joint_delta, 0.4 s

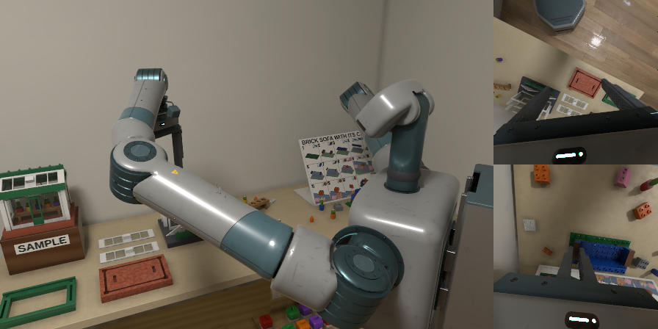R joints 123 41 108 83 -125 -58 -76, 264 -832 874, 0 0 -100, 55 84 1, 15. L joints 112 16 -83 67 105 -110 55, 668 81 1164, 0 0 -100, 0 100 0, 128. Torso joints 628. Base. Camera -84 763 1561, 53 -77 -35, -83 -55 -2

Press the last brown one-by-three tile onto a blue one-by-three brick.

R492500509498504504503485 B500500500
